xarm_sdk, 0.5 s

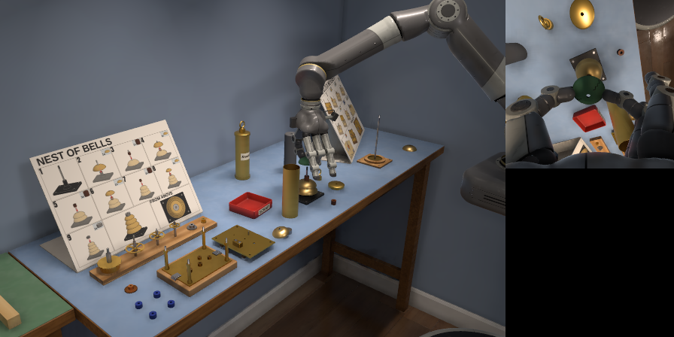R 579 314 124, 0 0 -100, -95 31 0, 45, tips 0 -37 159, 30 102 172, 0 31 160, -30 108 170. Camera -373 1380 701, 69 -61 -39, -66 -75 0
arm.set_servo_cartesian([579.5, 314.3, 123.9, 179.9, 0.1, -108.3])
arm.set_gripper_position(249)
arm.move_thumb(0.0, -36.9, 158.9)
arm.move_index(30.3, 102.5, 172.4)
arm.move_middle(0.0, 31.0, 159.7)
arm.move_ring(-30.3, 108.3, 169.9)

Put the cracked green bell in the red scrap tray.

arm.set_servo_cartesian([581.2, 319.1, 155.0, 179.9, 0.1, -111.0])
arm.set_gripper_position(164)
arm.move_thumb(0.0, -33.9, 157.5)
arm.move_index(30.3, 102.6, 172.4)
arm.move_middle(0.0, 26.2, 158.3)
arm.move_ring(-30.3, 108.9, 169.5)
